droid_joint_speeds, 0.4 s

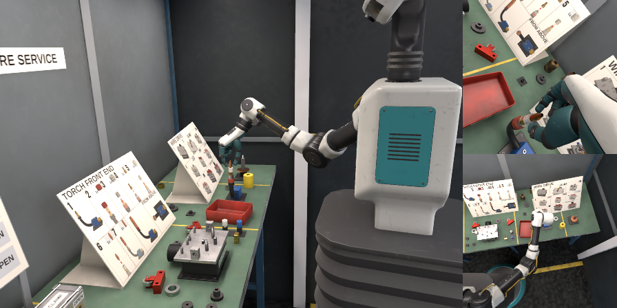R joints 40 38 79 57 -93 -37, 550 -431 183, -1 -2 -100, 81 58 -2, 9, tips 15 30 124, 16 64 125, 7 43 74, -10 40 66, -21 39 59. Torso joints 456. Base. Camera 40 829 600, 36 -89 -27, -93 -36 -4

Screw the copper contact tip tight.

[0.76, -0.22, -1.19, -0.13, -0.60, -1.60, 0.90, 0.000, 0.000, 0.000, 0.000, 0.000, 0.000, 0.000, 0.000, 0.000, 0.000, 0.000, 0.000, 0.000, 0.000, 0.000, 0.000, 0.000, 0.000, 0.000]
